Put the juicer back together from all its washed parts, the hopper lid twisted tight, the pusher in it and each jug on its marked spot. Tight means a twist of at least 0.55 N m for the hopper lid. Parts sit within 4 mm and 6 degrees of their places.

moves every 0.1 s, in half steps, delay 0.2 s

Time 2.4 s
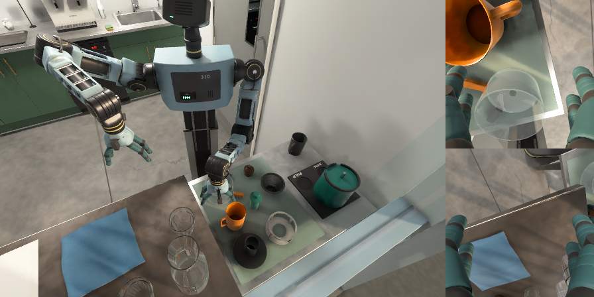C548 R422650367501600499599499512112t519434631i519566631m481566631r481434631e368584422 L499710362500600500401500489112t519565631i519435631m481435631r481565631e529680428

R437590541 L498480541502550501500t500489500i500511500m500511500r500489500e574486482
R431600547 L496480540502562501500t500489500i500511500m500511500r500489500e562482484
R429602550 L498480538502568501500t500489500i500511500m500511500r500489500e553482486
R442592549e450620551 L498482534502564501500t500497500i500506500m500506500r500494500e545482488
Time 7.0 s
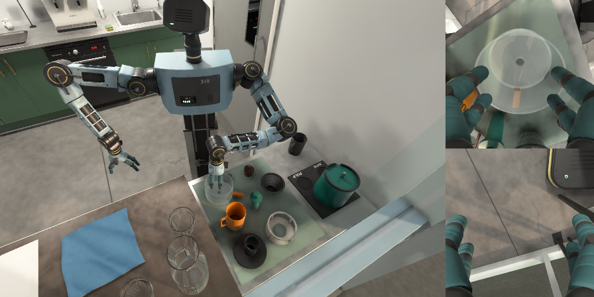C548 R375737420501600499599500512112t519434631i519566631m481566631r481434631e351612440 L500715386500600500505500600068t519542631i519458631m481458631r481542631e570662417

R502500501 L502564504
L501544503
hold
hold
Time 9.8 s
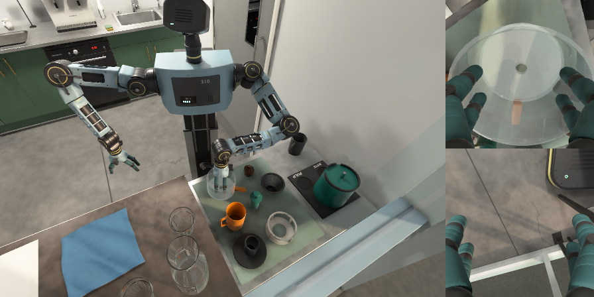C548 R375737419501600499599499512112t519434631i519566631m481566631r481434631e351612440 L506713388499600500501500600085t518552631i519451633m481450633r481553631e577660421

L613426522501460498500
L614434521501456498500
L615442519501454498500
L617446516501452498500
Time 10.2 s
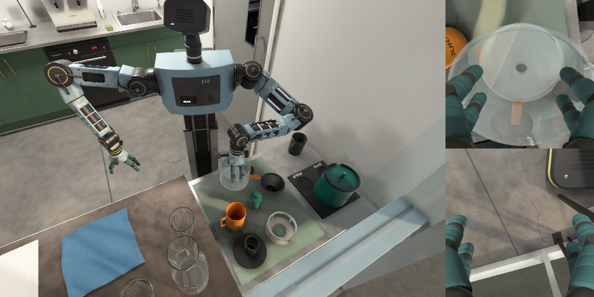C548 R376737419501600499599500512112t519434631i519566631m481566631r481434631e351612440 L523699392499600500481500598085t518552631i519451633m481450633r481553631e591651433

L619450512501452498500
L619454510501452498500
L620456508501454498500
L621456506501454498500
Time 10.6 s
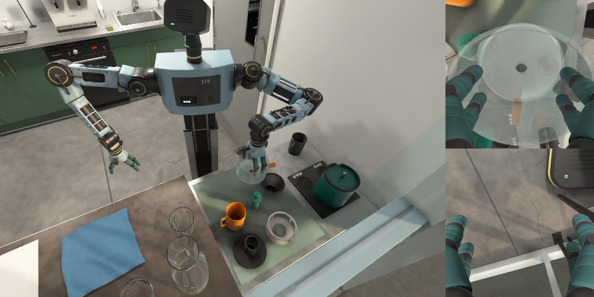C548 R376737419501600499599500512112t519434631i519566631m481566631r481434631e351612440 L543690394499600500455499589085t518552631i519451633m481450633r481553631e600641448

L621458506501454498500
L623460505499452497500
L623462505499454497500
L623464503498454499500
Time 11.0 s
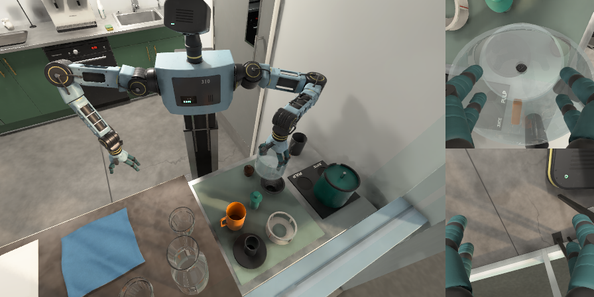C548 R376737419500600499599500512112t519434631i519566631m481566631r481434631e351612440 L564683395499600501432499573085t518552631i519451633m481450633r481553631e603631462

L621466502500454500500
L621470497501454498500
L622474493501454498500
L621478490499454497500
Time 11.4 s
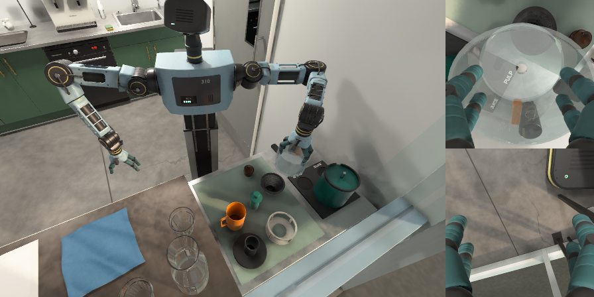C548 R376737420500600499599500512112t519434631i519566631m481566631r481434631e351612440 L585678395498600500415499552085t518552631i519451633m481450633r481553631e603625469

L621482487499454497500
L623482487499456497500
L627482484501458498500
L632490480499466497500
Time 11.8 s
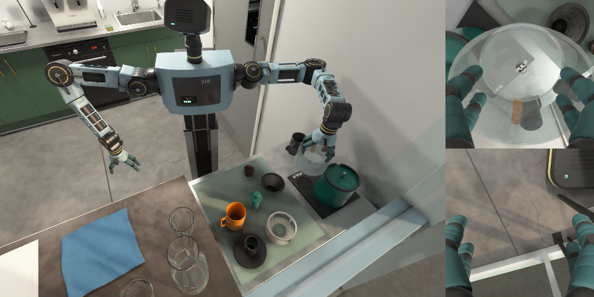C548 R376737419500600499599500512112t519434631i519566631m481566631r481434631e351612440 L606674393498600500404499527085t518552631i519451633m481450633r481553631e603626468

L630500476499474497500e498530435
L613516476499484497500e495528431
L589528477e491522434
L557532483500496496500
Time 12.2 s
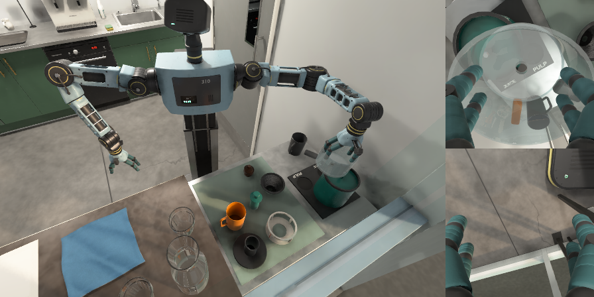C548 R376736419500600499599500512112t519434631i519566631m481566631r481434631e351612440 L629673389498600500400498507085t518552630i519451633m481451633r481553631e603630458

L531528491
L511518497
hold
hold
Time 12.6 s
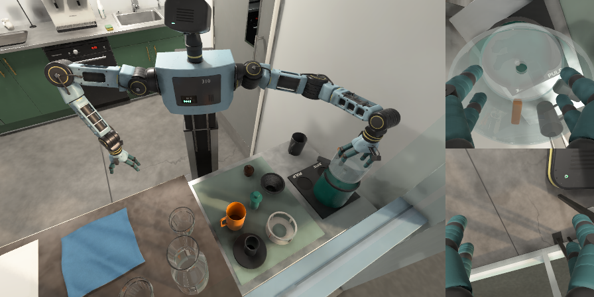C548 R376737419500600499599500512112t519434631i519566631m481566631r481434631e351612440 L639679386499600500400499504085t518552630i519451633m481451633r481553631e602633452

hold
hold
hold
L494496501
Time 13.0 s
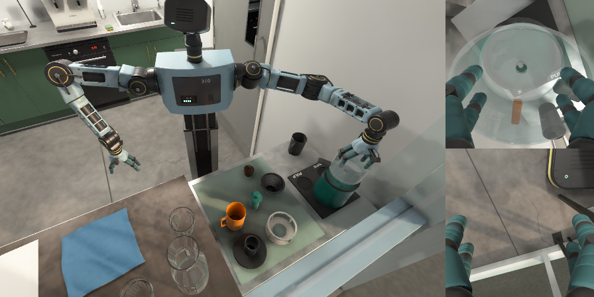C548 R376737419500600499599500512112t519434631i519566631m481566631r481434631e351612440 L639680386500600500400500504085t518552630i519451633m481451633r481553631e602633452

hold
L494496501
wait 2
L499502502504500500500
L502508501506500501500
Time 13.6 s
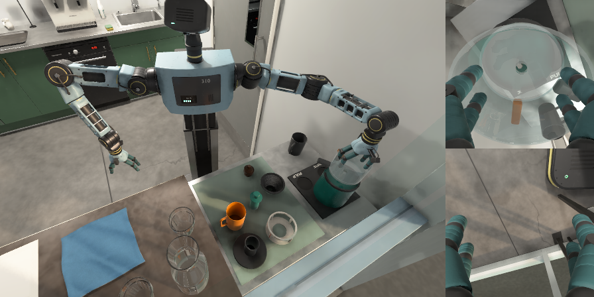C548 R376737419500600499599500512112t519434631i519566631m481566631r481434631e351612440 L639680386500600500400500504085t518552630i519451633m481451633r481553631e602633452

L503518499510500504500
L504526498510500504500
L502528497510500504500
L501526498508500502500
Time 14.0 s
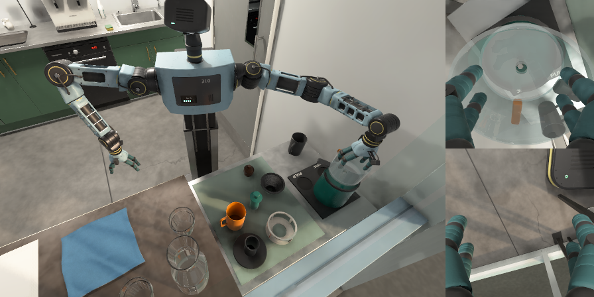C548 R376737419500600499599500512112t519434631i519566631m481566631r481434631e351612440 L640683385498600504400498504085t518552630i519451633m481451633r481553631e601635448

L499520502
L497516501
L497508501
L499504497
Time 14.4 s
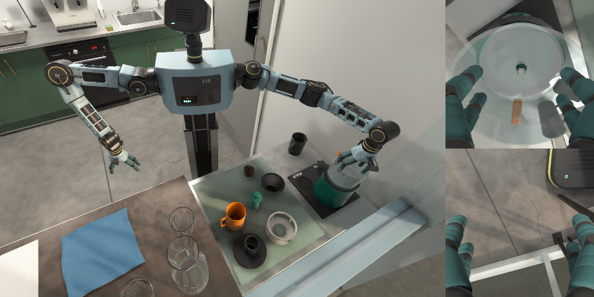C548 R376737419500600499599500512112t519434631i519566631m481566631r481434631e351612440 L640687385497600508400496504085t518552630i519451633m481451633r481553631e600636445

L500500496
L500498496498500499500
L500498500495500497500
L498500503491500495500
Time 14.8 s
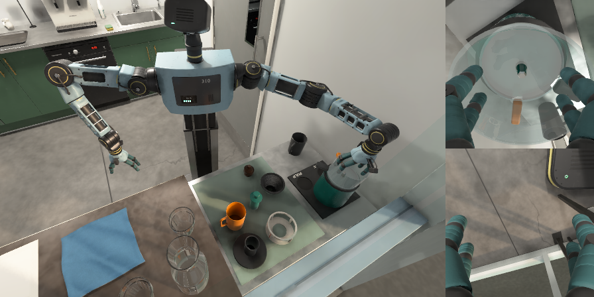C548 R376737419500600499599500512112t519434631i519566631m481566631r481434631e351612440 L640688384497600508400496504085t518552630i519451633m481451633r481554631e599637443

L497502505489498495500
L496504507489498495500
L496506507490500496500
L494506506492500498500
